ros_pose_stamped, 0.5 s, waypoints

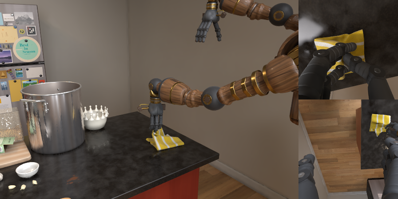R 667 15 1461, 0 0 -100, 0 100 0, 126, tips 0 -75 145, 23 74 147, 0 74 147, -23 74 147. L 728 333 1004, 3 1 -100, 93 -37 3, 0, tips 0 -1 141, 23 5 142, 0 -15 149, -23 5 142. Camera -248 1031 1514, 79 -54 -28, -56 -83 0
right_pose: {position: {x: 0.6665, y: 0.0152, z: 1.4608}, orientation: {x: 0.000, y: -1.000, z: 0.000, w: 0.001}}
right_gripper: {position: 0.1261}
right_thumb: {thumb_x: 0.0000, thumb_y: -0.0753, thumb_z: 0.1451}
right_index: {index_x: 0.0230, index_y: 0.0736, index_z: 0.1467}
right_middle: {middle_x: 0.0000, middle_y: 0.0736, middle_z: 0.1467}
right_ring: {ring_x: -0.0230, ring_y: 0.0736, ring_z: 0.1467}
left_pose: {position: {x: 0.7276, y: 0.3325, z: 1.0037}, orientation: {x: 0.829, y: 0.559, z: 0.018, w: 0.003}}
left_gripper: {position: 0.0000}
left_thumb: {thumb_x: 0.0000, thumb_y: -0.0007, thumb_z: 0.1408}
left_index: {index_x: 0.0230, index_y: 0.0050, index_z: 0.1419}
left_middle: {middle_x: 0.0000, middle_y: -0.0150, middle_z: 0.1492}
left_ring: {ring_x: -0.0230, ring_y: 0.0048, ring_z: 0.1419}

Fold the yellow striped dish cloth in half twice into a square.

right_pose: {position: {x: 0.6664, y: 0.0151, z: 1.4609}, orientation: {x: 0.000, y: -1.000, z: 0.000, w: 0.000}}
left_pose: {position: {x: 0.6888, y: 0.3224, z: 1.0256}, orientation: {x: 0.899, y: 0.439, z: -0.003, w: -0.002}}
left_thumb: {thumb_x: 0.0000, thumb_y: -0.0108, thumb_z: 0.1341}
left_index: {index_x: 0.0230, index_y: 0.0042, index_z: 0.1420}
left_middle: {middle_x: 0.0000, middle_y: 0.0059, middle_z: 0.1410}
left_ring: {ring_x: -0.0230, ring_y: 0.0049, ring_z: 0.1419}
